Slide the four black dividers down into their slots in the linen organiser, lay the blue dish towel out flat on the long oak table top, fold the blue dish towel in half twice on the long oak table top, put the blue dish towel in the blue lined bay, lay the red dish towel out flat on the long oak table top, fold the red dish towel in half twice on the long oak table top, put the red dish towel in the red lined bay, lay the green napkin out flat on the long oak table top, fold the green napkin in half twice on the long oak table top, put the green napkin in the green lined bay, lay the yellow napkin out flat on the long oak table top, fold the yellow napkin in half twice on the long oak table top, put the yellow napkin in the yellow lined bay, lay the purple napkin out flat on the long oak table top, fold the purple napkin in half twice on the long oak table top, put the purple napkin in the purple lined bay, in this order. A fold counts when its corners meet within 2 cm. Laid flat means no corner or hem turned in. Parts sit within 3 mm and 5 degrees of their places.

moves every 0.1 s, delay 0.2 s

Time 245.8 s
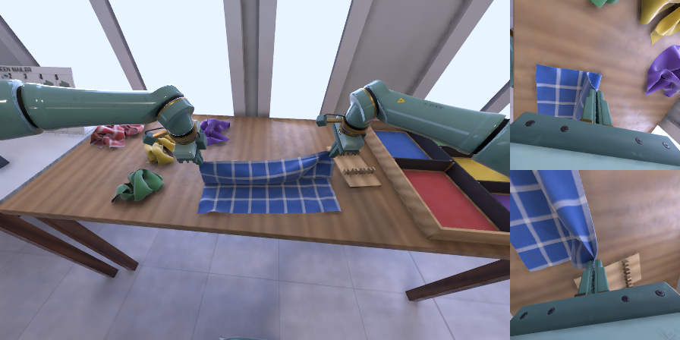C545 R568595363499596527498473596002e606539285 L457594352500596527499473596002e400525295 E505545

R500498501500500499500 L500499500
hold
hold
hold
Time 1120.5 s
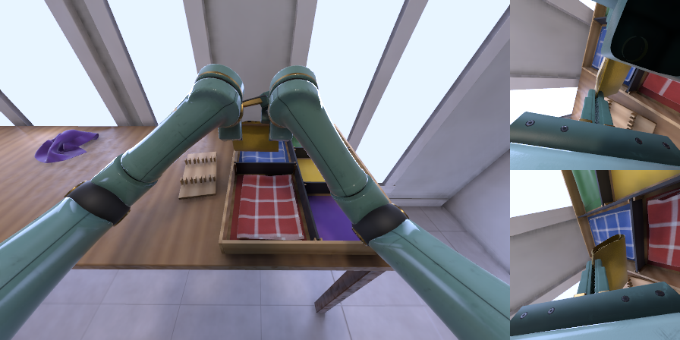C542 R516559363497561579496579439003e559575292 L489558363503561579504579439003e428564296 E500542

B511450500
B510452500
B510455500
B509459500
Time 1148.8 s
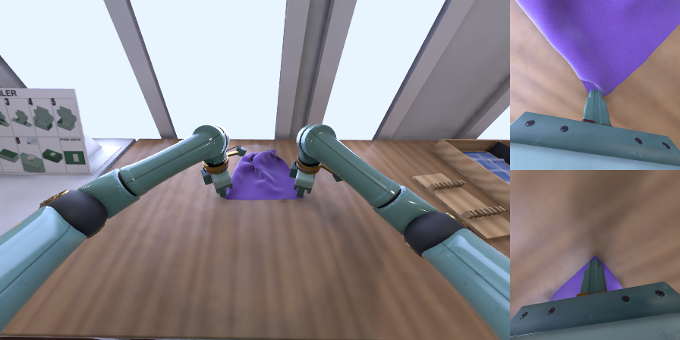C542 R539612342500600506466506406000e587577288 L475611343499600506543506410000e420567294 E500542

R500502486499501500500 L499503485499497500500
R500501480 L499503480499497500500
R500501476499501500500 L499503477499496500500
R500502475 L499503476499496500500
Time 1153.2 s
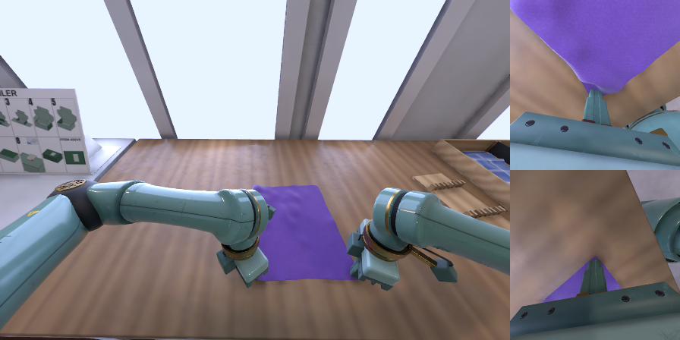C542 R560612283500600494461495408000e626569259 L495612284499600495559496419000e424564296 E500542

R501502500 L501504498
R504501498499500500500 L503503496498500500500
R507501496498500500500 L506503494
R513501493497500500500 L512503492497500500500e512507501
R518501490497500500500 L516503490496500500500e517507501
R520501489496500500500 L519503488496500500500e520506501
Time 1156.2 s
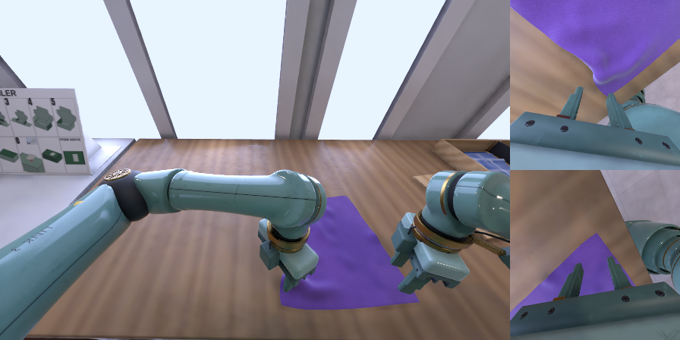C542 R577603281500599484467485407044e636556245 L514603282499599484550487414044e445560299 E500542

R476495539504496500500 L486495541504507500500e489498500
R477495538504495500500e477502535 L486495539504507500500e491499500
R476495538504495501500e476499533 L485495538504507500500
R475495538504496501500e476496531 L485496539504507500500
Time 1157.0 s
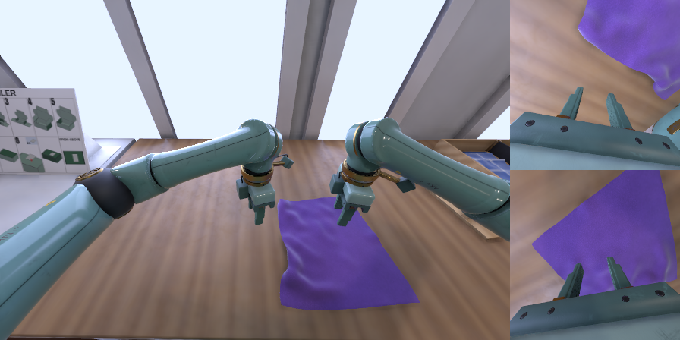C542 R556598316502600494480494402044e615561278 L501599317497600493530495405044e436559299 E500542

R476495538504496501500e469497521 L486495539504507500500e504505499
R476496538504496501500 L486494539504507500500
R476497539504495501500 L487494540504507499500
R476497540505495500500 L487494541505507499500
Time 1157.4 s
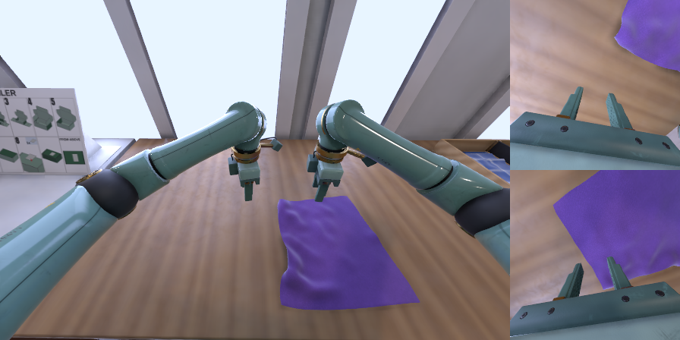C542 R546596333501600498487498401044e601560289 L495597335498600498519498402044e436560299 E500542

R476497539505496500500 L486494541505507500500
R477496538504496501500 L485495541504507500500
R478496537504496501500 L485495539504507500500
R480497534505496501500 L487495535504506500500
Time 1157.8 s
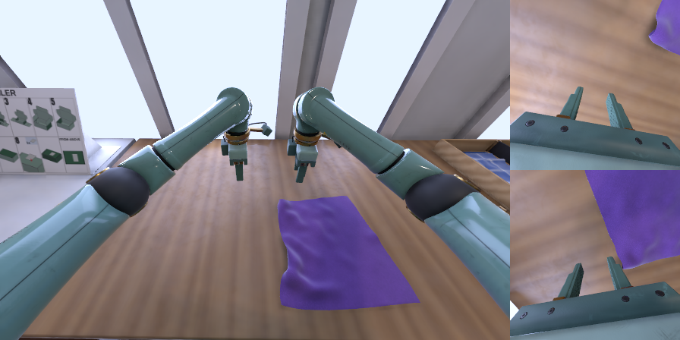C542 R535594350501600502494502400044e583560296 L489595353499600503509503400044e441559299 E500542

R485498526504497500500 L490496526504504500500
R491499517503498500500 L495497517503503500500
R496500508 L498498508
L501498502
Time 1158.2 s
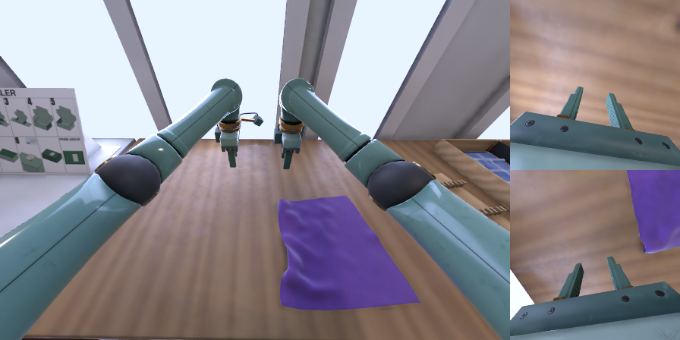C542 R527593363500600506499506400044e565556300 L483594366499600506501506400044e449552300 E500542

hold
R500500500 L500499500501500500500
hold
hold
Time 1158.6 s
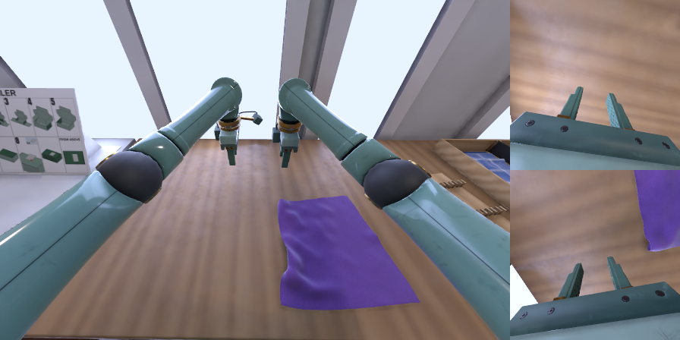C542 R526593364500600507500507400044e563555300 L483593367499600507500507400044e450551300 E500542

L501499499 B497495500
B491487500
B485479500
B480471500
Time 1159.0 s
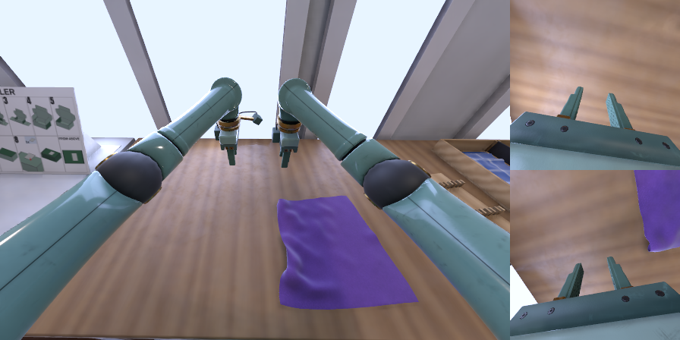C542 R527594364500600507500507400044e563555300 L483594367500600507500507400044e450551300 E500542

B476464500
B472459500
B470456500
B469456500
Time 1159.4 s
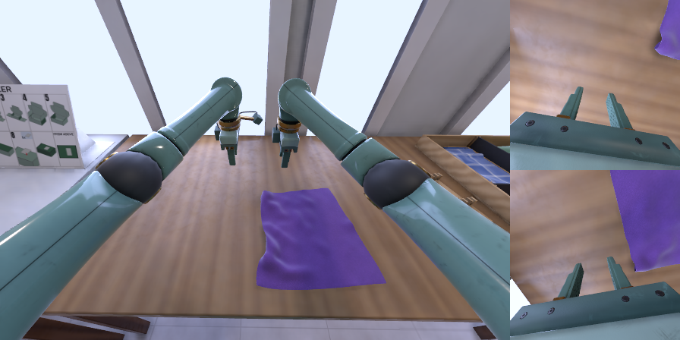C542 R526594364500600507500507400044e561555301 L483593367499600507500507400044e448551302 E500542

B470457501
B472459501
B476464500
B481471499
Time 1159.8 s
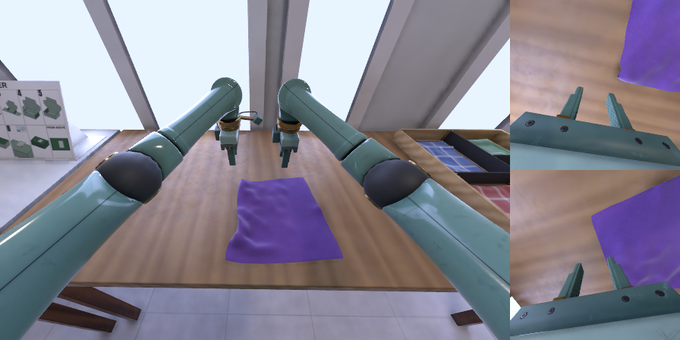C542 R526593364500600508500508400044e561555302 L483593368499600507500507400044e448551302 E500542

B486479500
B492489500
hold
hold
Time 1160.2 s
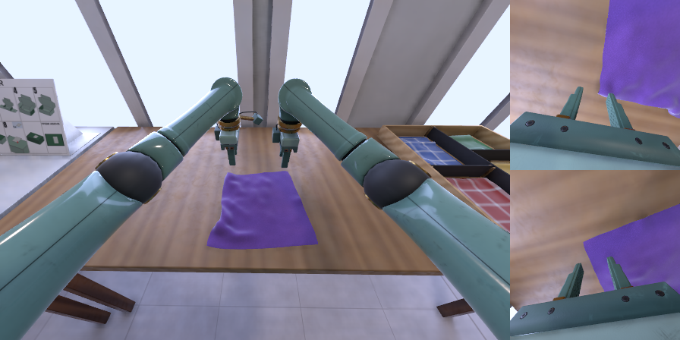C542 R526593364500600508500508400044e562555301 L483593368499600507500507400044e449551301 E500542

hold
hold
hold
hold
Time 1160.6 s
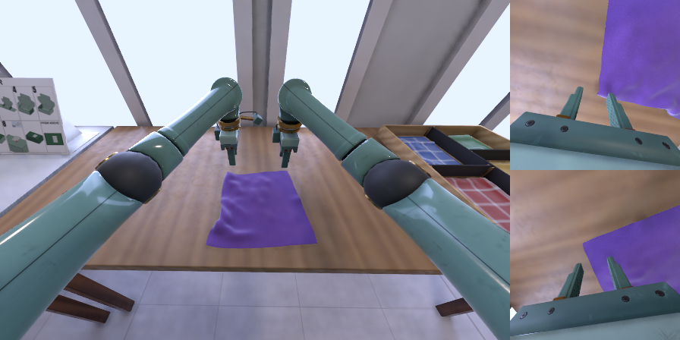C542 R526594364500600508500508400044e563555300 L483593368499600507500507400044e450551300 E500542

R502499500 L500500499500497500500
R504499499 L502501498500494500500
R507499499 L503504497500489499500
R509499499 L504505496499485499500
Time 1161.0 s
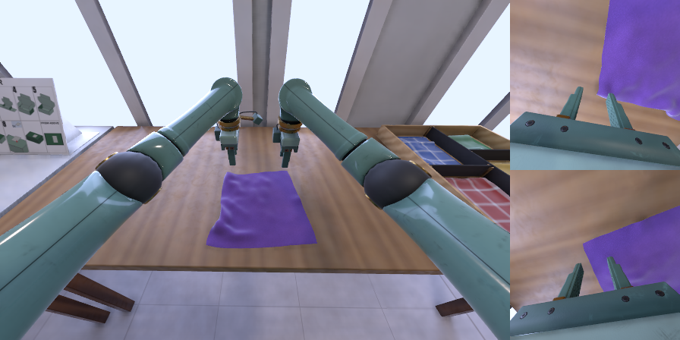C542 R527593364500600508500508400044e563555300 L483593367499600507503507400044e450551300 E500542

R511499499 L505506496499483499500
R512499498 L506506496500482499500
R512499498 L506506496500482499500
R512499499 L505506497499482499500
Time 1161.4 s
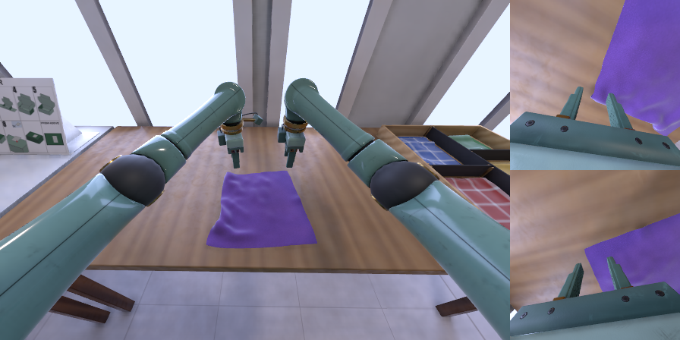C542 R531593364500600508500508400044e566556300 L485596366499600506525506403044e451552300 E500542

R513500499 L505506496499481499500
R512500498 L505506495499481499500
R512500498 L505507495499482499500
R511499499 L506507496499482499500
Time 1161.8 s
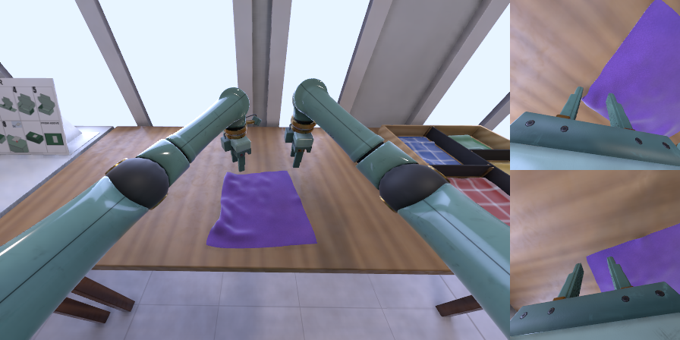C542 R537593364500600508500508400044e571557299 L487599365499600505552505415044e452554300 E500542

R512499499 L505506496500482499500
R512499499 L505506496500482499500
R512499499 L505506496499482499500
R512499498 L506506495499482499500
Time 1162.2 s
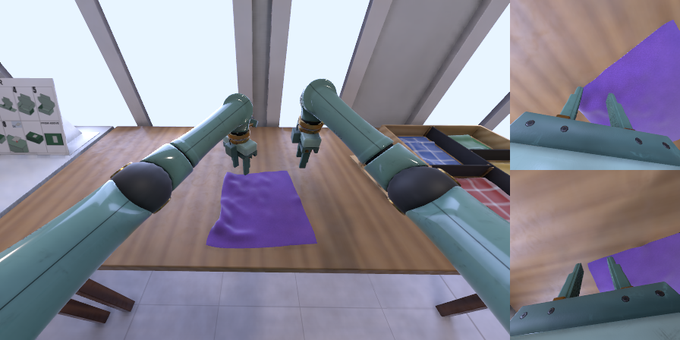C542 R542593363500600508500508400044e575558298 L490602363499600504573503432044e453556299 E500542

R512499498 L505507495499481499500
R511499498 L504507496499482499500
R508500499 L504507498499487500500
R506500499 L503507498500492500500
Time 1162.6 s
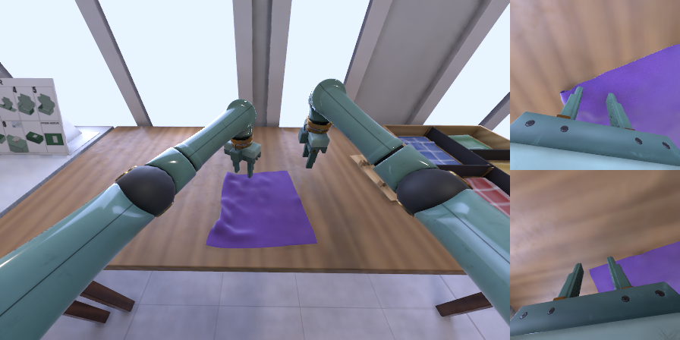C542 R547593363500600508500508400044e579558298 L492606361500600502590501455044e454557299 E500542

L502507499500496500500
R501499500 L500508499
R500499500 L500507499499500500500
L500507500
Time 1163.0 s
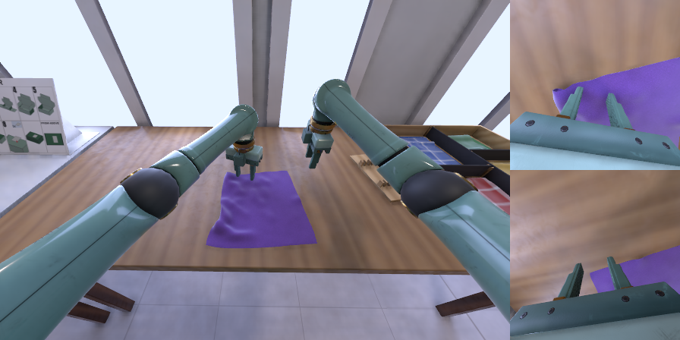C542 R549593363500600508500508400044e581558297 L493609361499600501594501466044e456558298 E500542

L500505500
L500503499
hold
hold
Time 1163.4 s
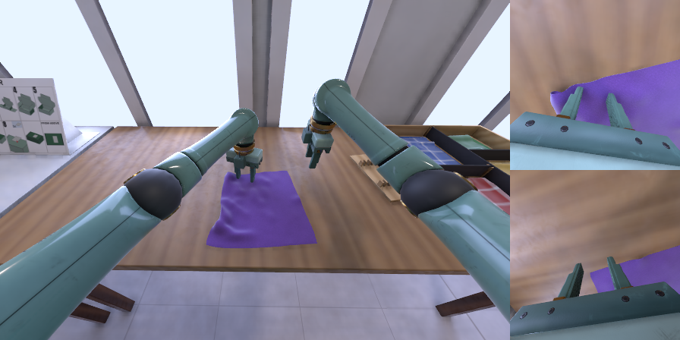C542 R549593363500600508500508400044e581558297 L493611361499600500594501466044e457558298 E500542

L500503499
hold
hold
R501500500
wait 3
L500503499499500500497
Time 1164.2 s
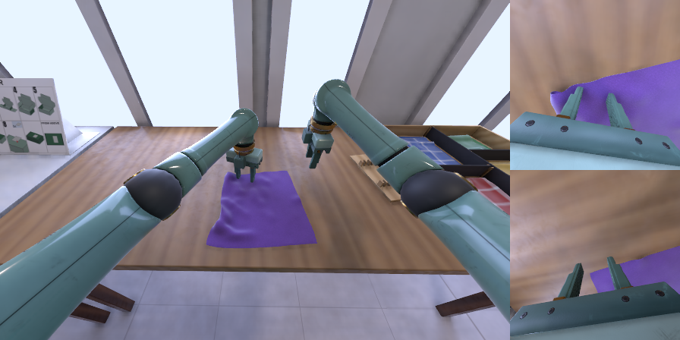C542 R549593363500600508500508400044e581558297 L493611361500600500594501466044e457558298 E500542

hold
L500503499500500500497
hold
L500503499500500500497
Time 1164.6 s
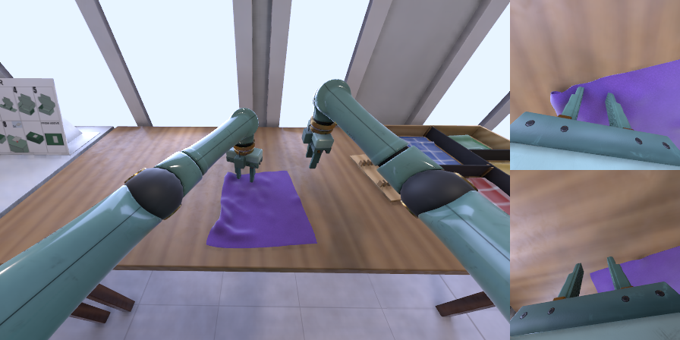C542 R549593363500600508500508400044e581558297 L493611361499600500594500466038e458558298 E500542

hold
L499503499499500500497
hold
L500503499500500500497
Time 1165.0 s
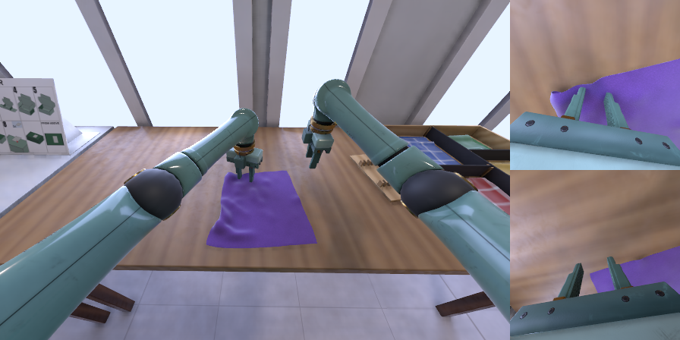C542 R549593363500600508500508400044e581558297 L493611361499600500594501465033e458558298 E500542

hold
L499503499500500500497
hold
L499503499499500500497
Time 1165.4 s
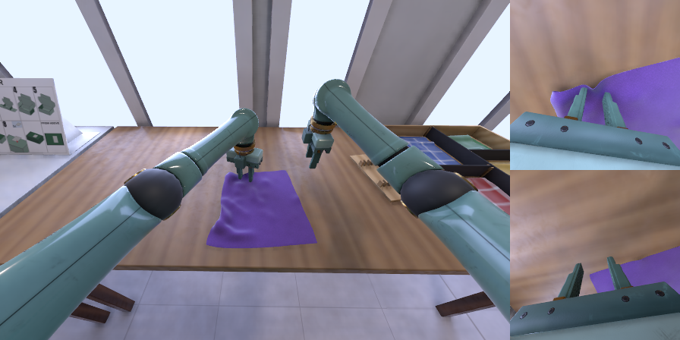C542 R549593363500600508500508400044e581558297 L493611361499600500594501465027e458558298 E500542

hold
L500503499500500500497
hold
L499503499500500500497
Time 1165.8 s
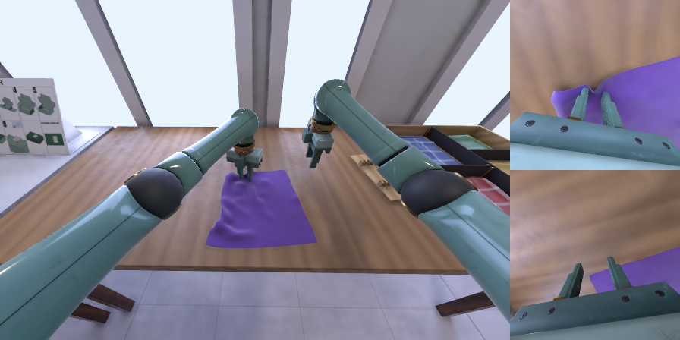C542 R549593363500600508500508400044e581558297 L493611361499600500594500465022e458558298 E500542

hold
L499503499499500500497
hold
L500503499500500500497
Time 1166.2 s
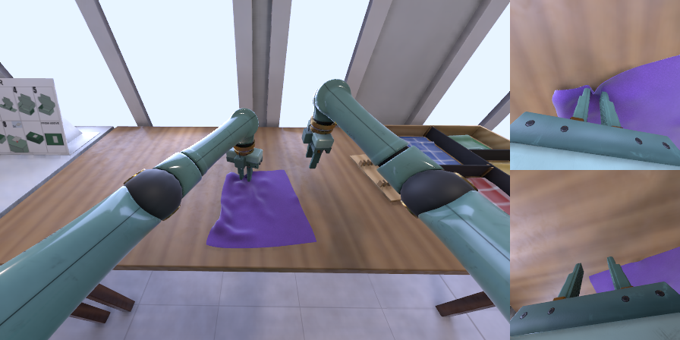C542 R549593363500600508500508400044e581558297 L493611361499600500594501465017e457558298 E500542

hold
L499503499500500500497
hold
L499503500499500500497
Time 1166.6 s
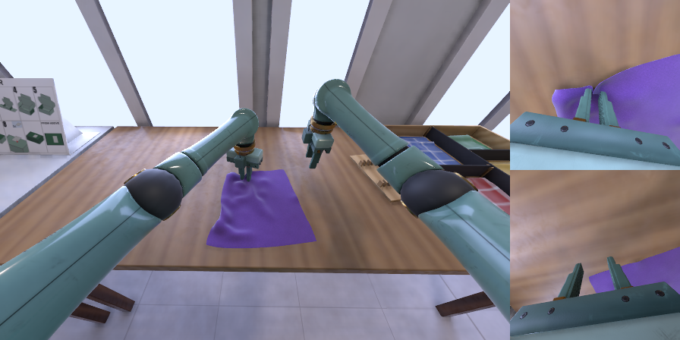C542 R549593363500600508500508400044e581558297 L493611361500600500594500465012e458558298 E500542

hold
L499503499500500500497
hold
L498503499500500500497
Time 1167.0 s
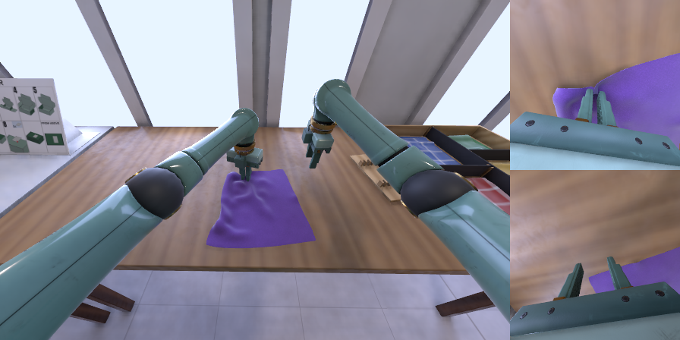C542 R549593363500600508500508400044e581558297 L493611361500600500594500465005e458558298 E500542

hold
hold
hold
hold
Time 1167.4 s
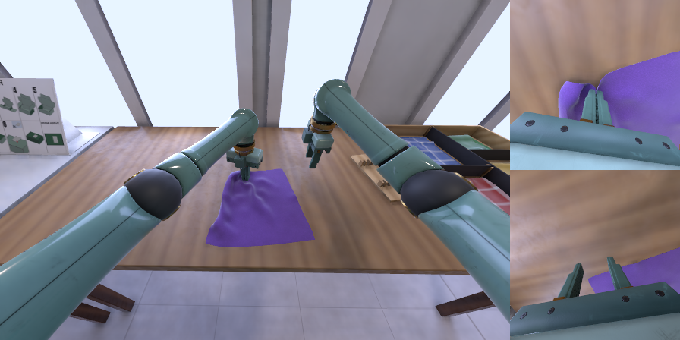C542 R549593363500600508500508400044e581558297 L493611361500600500594500465002e457558298 E500542

hold
L499500499
L500496499
L501489498501500500500
L502482497502500500500
L502480497502500500500
L503480497502500500500
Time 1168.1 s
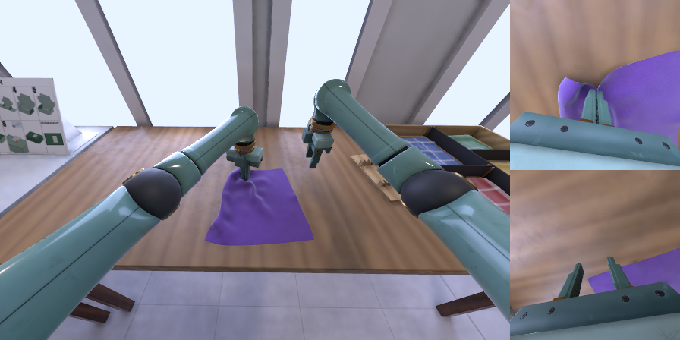C542 R549593363500600507500507400044e581558297 L494609360500600501594501465002e456558298 E500542

L503479497e494492503
L503479497501500500500e495491503
L503479496502500500500e497493502
L505479495
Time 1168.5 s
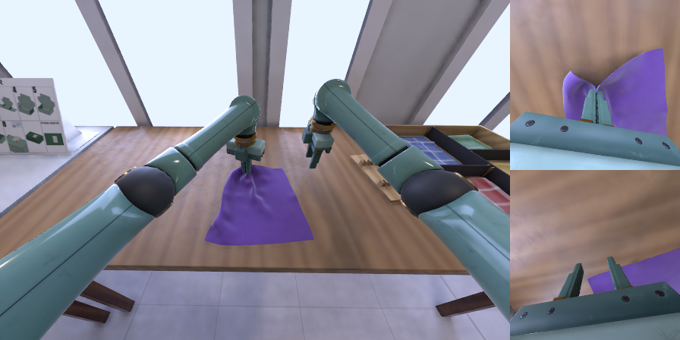C542 R549593363500600508500508400044e581558297 L495600359500600504594502465002e453557299 E500542

L506479495501500500500
L506481495501500500500
L506482495502500500500
L505483496
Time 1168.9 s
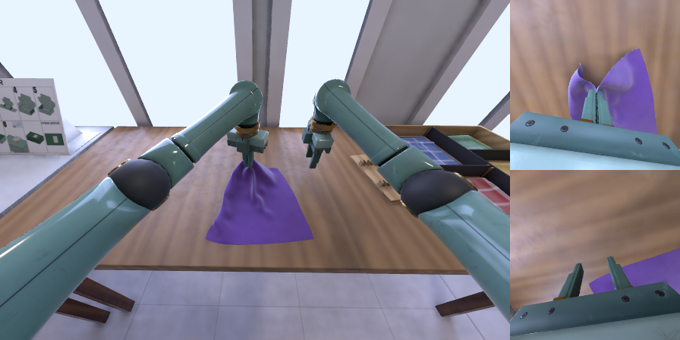C542 R549594363500600508500508400044e581558297 L497592358500600506594502465002e453554300 E500542

L504487497
L503492497
L501496498
hold
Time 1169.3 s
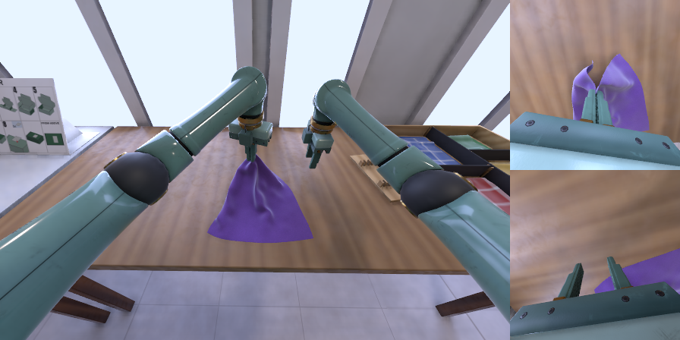C542 R549594363500600508500508400044e581558297 L499585357500600508594503466002e453551300 E500542

hold
L500499499501500500500
hold
hold
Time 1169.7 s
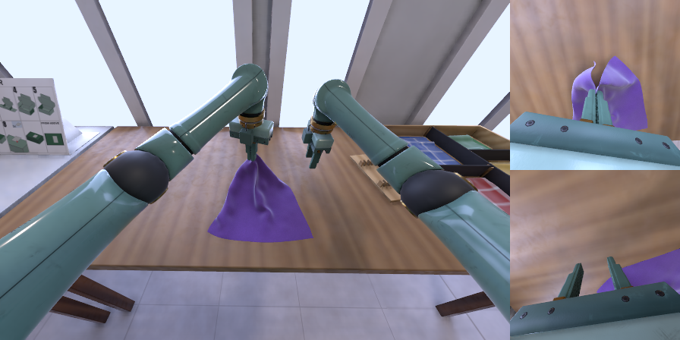C542 R549594363500600508500508400044e581558297 L499584356500600508594503465002e453550300 E500542

hold
hold
hold
hold
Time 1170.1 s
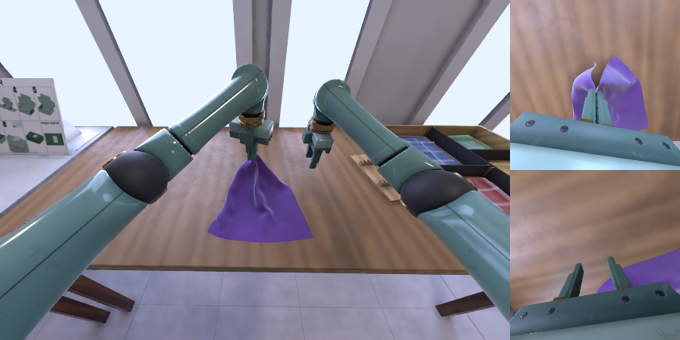C542 R549594363500600508500508400044e581558297 L499584356500600509594503466002e453550300 E500542

hold
hold
R497500501500499502460
R494502502500499505460
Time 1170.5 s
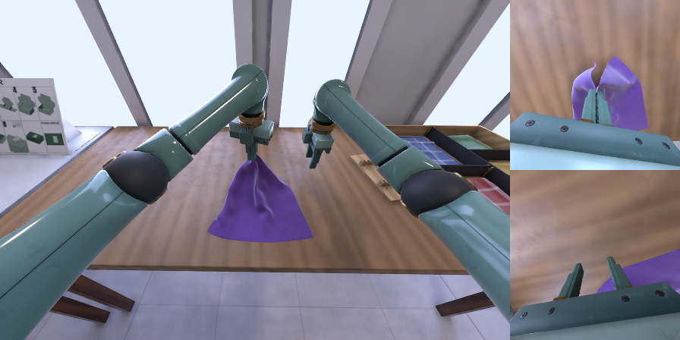C542 R549594363500600508500508400044e581558297 L499584356500600509594503465002e453550300 E500542

R489505504500499509473
R485507507500498512500
R483507508501497513500
R481508508501497514500
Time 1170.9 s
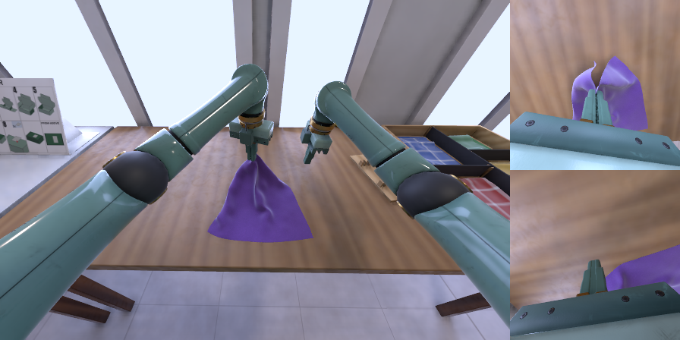C542 R546595365490599507501507400000e580559297 L499584356500600509594503465002e453550300 E500542

R482508508501498514500
R482507508501498514500
R483507507501497514500
R484507506501497513500
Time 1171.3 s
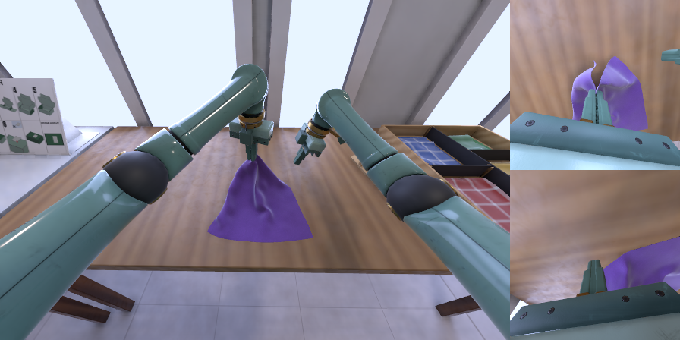C542 R538599369470595507503508400000e576562297 L499584356500600509594503465002e453551300 E500542

R488505505501499510500
R493502503500499506500
R497500501500499503500
hold
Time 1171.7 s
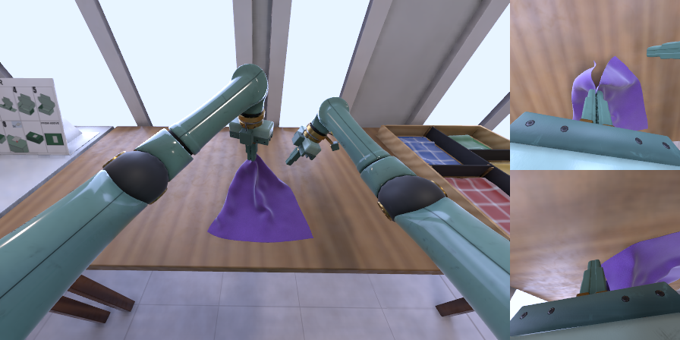C542 R532602371454588506505509401000e572562298 L499584356500600509594503465002e453550300 E500542

hold
hold
L501499498
L503499497500502500500
L506499494500504500500
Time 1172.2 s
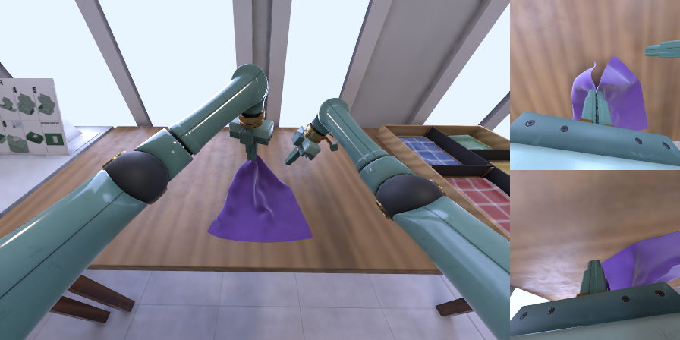C542 R531602371452588506505509401000e571562298 L499584356500600509594503465002e453550300 E500542

L509499492500505501500
L509500491500506501500
L509501491500507500500
L508503491499506500500
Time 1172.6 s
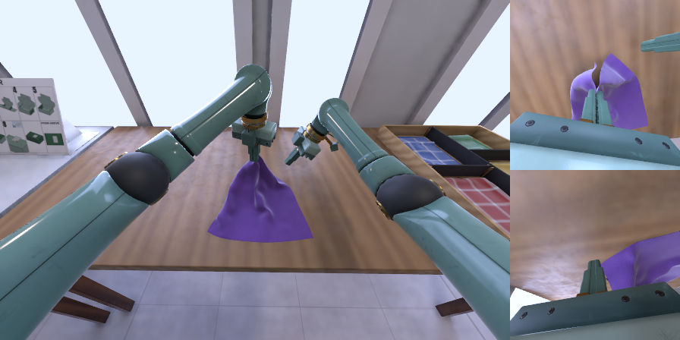C542 R531602371452588506505509401000e571562298 L502584354500600509592504461002e454551300 E500542

L509504491499505501500
L509505491499505501500
L509506491499505500500
L509506492500505500500
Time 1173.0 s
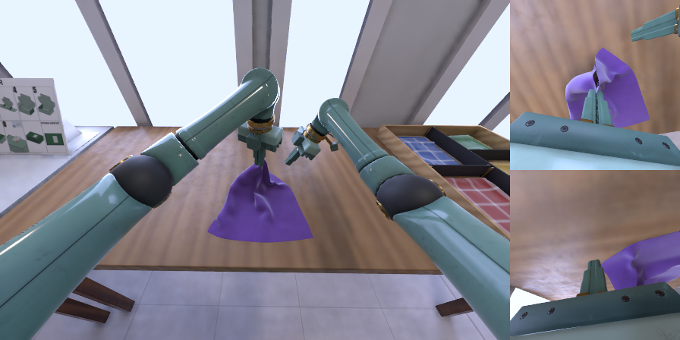C542 R531602371452588506505509401000e571562298 L506585350499600508588504453002e455552299 E500542

L508507493500505500500
L507509493499505500500
L507509494499505500500
L506510494499505500500
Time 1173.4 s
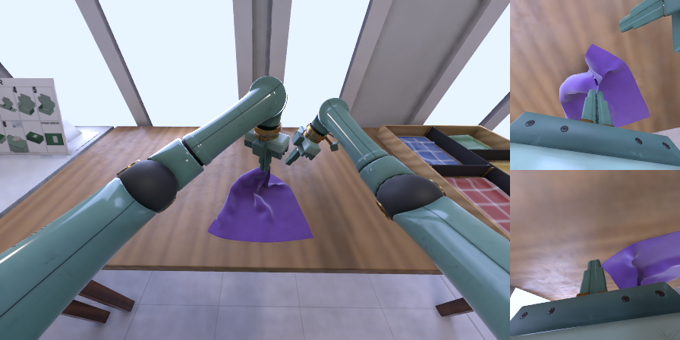C542 R531602371452588506505509401000e571562298 L509588347500600507584504446002e456555299 E500542

L506511494498505500500
L506510494498505500500
L505509495499504500500
L503507496499503500500
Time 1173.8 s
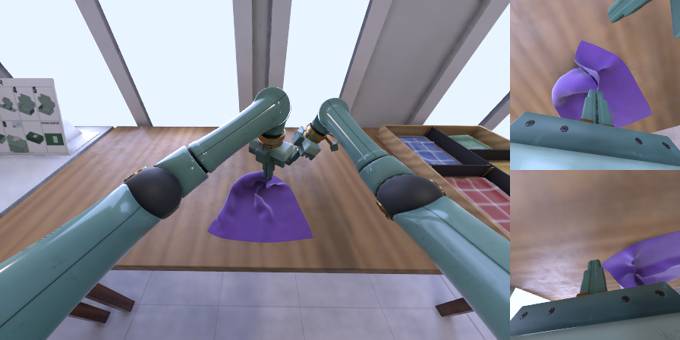C542 R531602371452588506505509401000e571562298 L512593345500600505580503440002e458558298 E500542

L501504497499502500500
L501501498
hold
hold
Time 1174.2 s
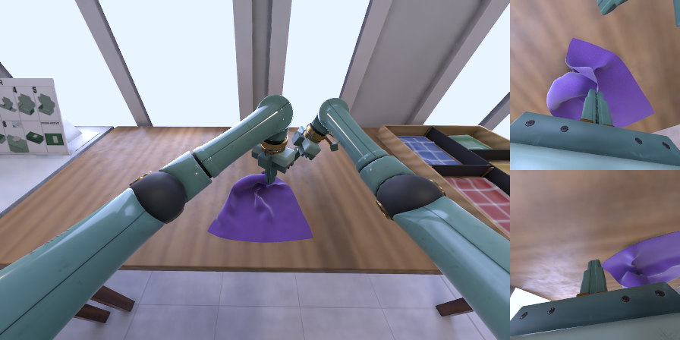C542 R531602371452588506505509401000e571562298 L514596343500600503577502436002e459559297 E500542

hold
R498499500500500503500
R497498501500500506500
R496497503499500509500
R495496504499500513500
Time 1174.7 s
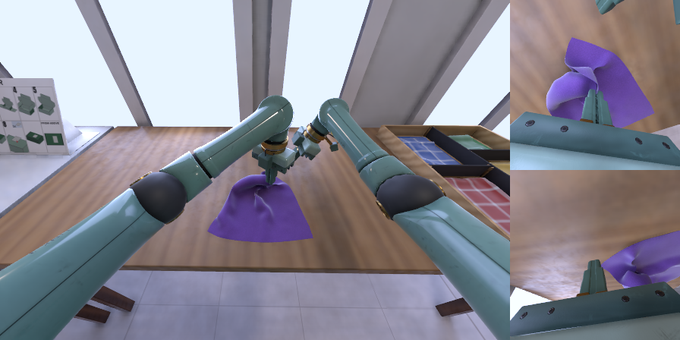C542 R531602372451587506505510401000e571562298 L514597343500600503577502436002e459559297 E500542

R494496505499500515500
R495496505499500514500
R496496503499501511500
R497497500499501507500e486473505
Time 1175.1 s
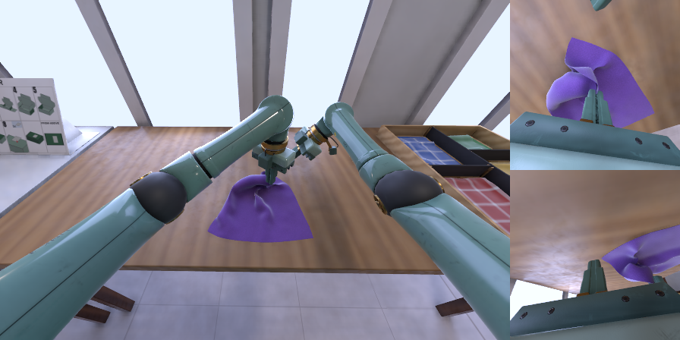C542 R529601373436577504504509400000e569559299 L514597343500600503577502436002e459559297 E500542

R499498499500500503500e488476504
Re495490502
hold
hold
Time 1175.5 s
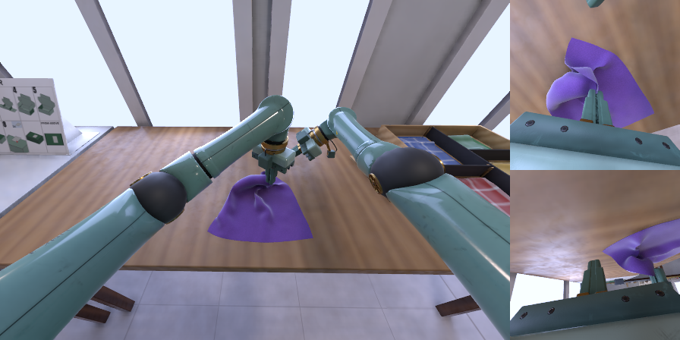C542 R528600374427569504502508400000e564549301 L514597343500600503577502436002e460559297 E500542

hold
hold
R500500500e503507499 L498497500
R499500500500500499500e507515498 L496495501501498500500
R499500499500499497500e506515498 L495492503501495500500
